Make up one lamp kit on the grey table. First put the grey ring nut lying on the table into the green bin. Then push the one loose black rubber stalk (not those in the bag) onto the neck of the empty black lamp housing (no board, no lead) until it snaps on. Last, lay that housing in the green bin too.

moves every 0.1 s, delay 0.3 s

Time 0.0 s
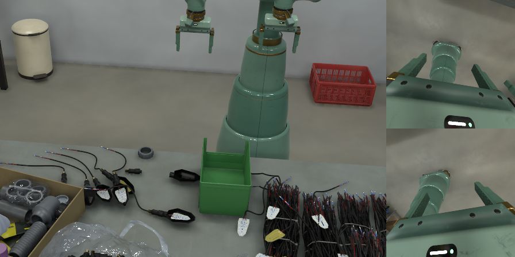C534 R511720713499600500400499505110e470639765 L584706692498600501400498506110e635661744

hold
L499500500500501501500
L493500501501504503500
L484500501504508507500e503496489
L475499502506513512500e506493480
L469497502508517517500e509490474
L464493501509520522500e510487469
L465487499509519525500e512483465
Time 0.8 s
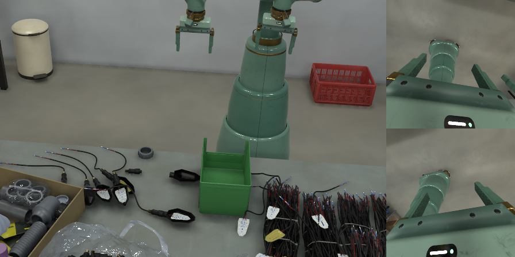C534 R511720713499600500400499505110e470639765 L578706692488599506402487517110e636659739

L468480493509516527500e514478462
L473474482508511529500e515473460
L479468468505505530500e516470461
L486461452500498529500e517467464
L494457438496492527500e517466467
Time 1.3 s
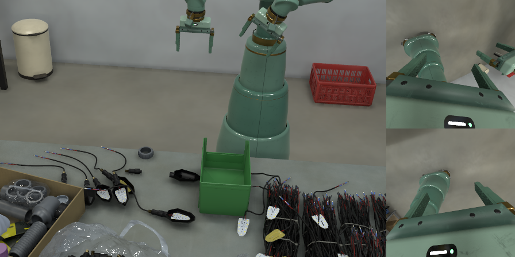C534 R511720713499600500400499505110e470639765 L561699689452583529427444540110e642649721

L502455427493486523500e516466471
L511455421490483519500e515468476
L517456422489482516500e513470481
L520462432489483512500e511475486
L519469447490485508500e509481491
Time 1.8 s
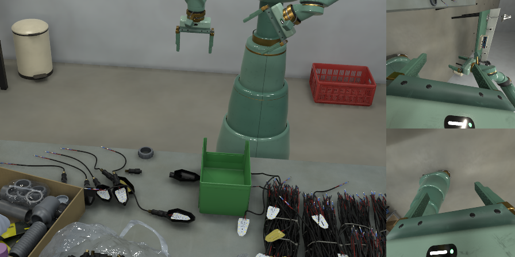C534 R511720712499600500400499505110e470639765 L560677656418556512452421538110e650631704

L514479465493489505500e507488494
L507489483e504495497
hold
hold
hold
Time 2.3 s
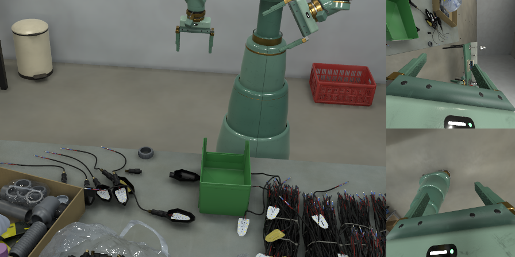C534 R511721713499600500400499505110e470639765 L569664633411544487454420539110e654622700

hold
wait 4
R499494492498500500500
R498488481497500500495
R495480468495500501500
R493474459493500501496
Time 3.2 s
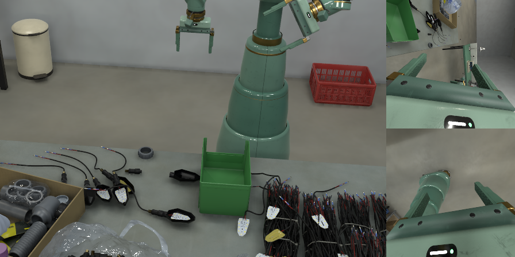C534 R511720711499600499400499505110e470638765 L569664632411544486454420539110e654622700

R492472455492500500500
R493471455492500500496
R493471455493500501500
R493471456492500501496
R494471455492500501500
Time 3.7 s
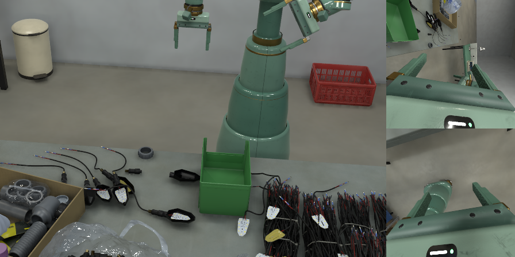C534 R508707690499599487400500506097e470636756 L569664632411544486454420539110e654622700

R494470454492500501497
R494470454492500500500
R493470454492500500496
R493470454492500501500
R492471455492501501496
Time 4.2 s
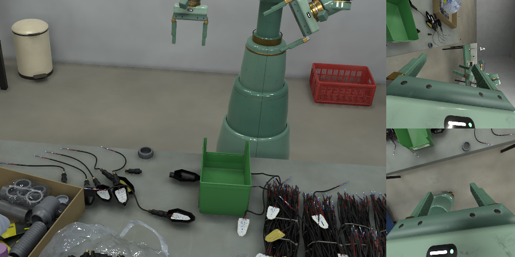C534 R505691666498596474400499506090e474634744 L569664632411544486454420539110e654622700

R492470455491501501500
R494471456492500501500
R495477464493500501500
R497484475495500501500
R498491488
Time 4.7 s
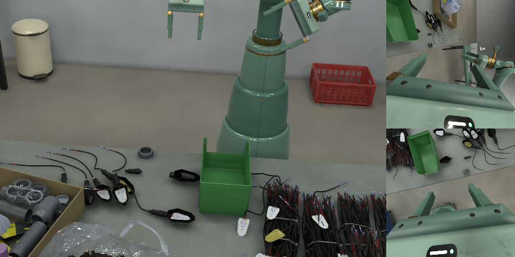C534 R501676641497592461400499506082e480630731 L569664632411544486454420539110e654622700

R499497497499500500503
hold
R500500501499500500495
hold
hold
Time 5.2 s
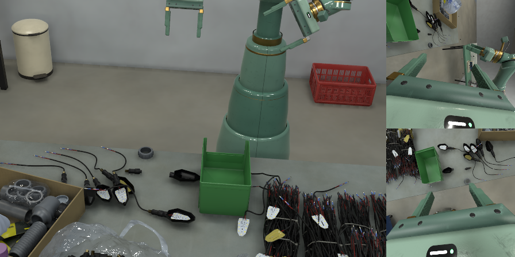C534 R500672634497590457400499506085e483628727 L569664632411544486454420539110e654622700

hold
R500501501 L501500501
R500505501e501505500 L500504501e500509502
R500510500e502511499 L500509500e499517504
R500514500e502517499 L500514500e498523504
R501517500e501520500 L500518500e498526503
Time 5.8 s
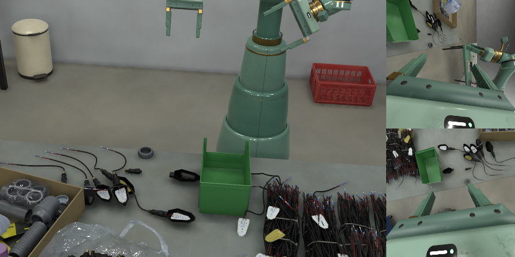C534 R500673634497590456400499506080e483629727 L569664632411544486454420539110e654624700

R501522501e501523500 L500522501e498529503
R500526501e502525500 L500526501e496530504
R500527500e502525500 L500526500e495529504
R501523500e501523500 L500524500e498527502
R500522501e500523500 L500522500e499526501
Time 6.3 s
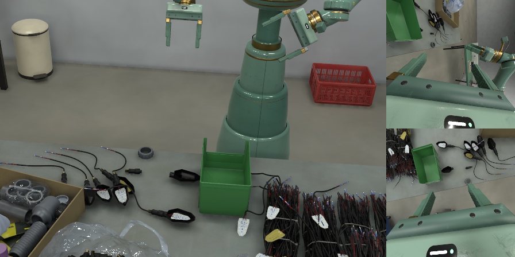C534 R500684634497590456400499506080e483640727 L569675632411544486454420539110e652638702

R500522501e500523500 L500522501e499526502
R500520501e500522499 L500520501e500525501
R500520500e500522499 L500520500e501524501
R500521500e500522499 L500521500e500525501
R501521500e500522499 L500521500e500525501
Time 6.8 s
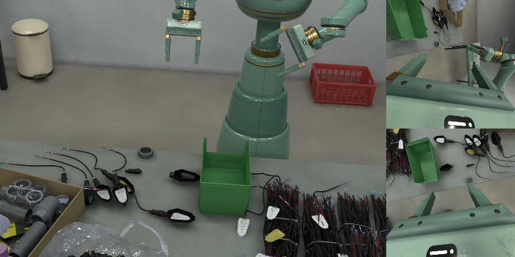C534 R500696634497590456400499506080e484653727 L569688632411544486454420539110e651652703

R500521501e500522499 L500521501e501525500
R500520501e499522499 L501520501e502524500
R500520501e500522499 L500520500e501525500
R500521500e500523499 L500521500e500525500
R500520500e499522499 L500520500e501525500
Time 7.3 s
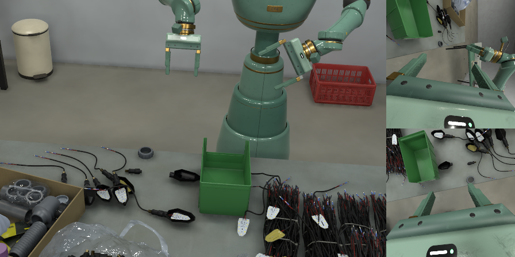C534 R500708634497590456400499506080e483665727 L569699632411544486454420539110e651665703

R500520500e499522499 L500521500e501525500
R500520501e499522499 L500521501e501526500
R500521501e499522499 L500520501e502526500
R500520501e499522499 L501520500e502525500
R500520501e499522499 L500520501e501525500
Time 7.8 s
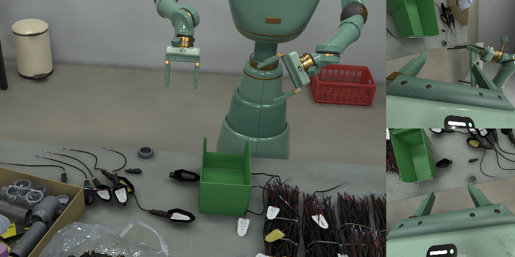C534 R500719634497590456400499506080e483677727 L569711632411544486454420539110e651679703

R500519500e498521499 L500519501e501525500
R500519500e498521498 L500518501e502525500
R500516501e497520498 L500516500e503524499
R500512501e497518498 L500511500e503522499
R500506500e498512498 L500506500e502515500
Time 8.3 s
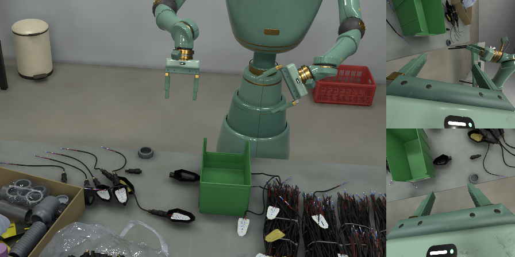C534 R500730634497590456400499506080e482688727 L569721632411544486454420539110e652692703

L500502501e500506501
hold
hold
R501501501
hold
